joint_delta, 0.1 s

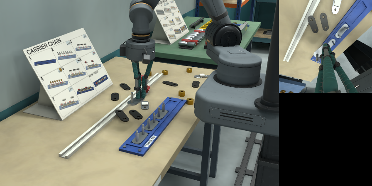R joints 57 -92 19 124 -11 42 34, 390 37 975, 1 1 -100, -19 -98 -1, 9. Torso joints 798. Base. Camera -92 1107 1471, 38 -84 -39, -91 -41 0

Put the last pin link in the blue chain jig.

R557518472555502468419491
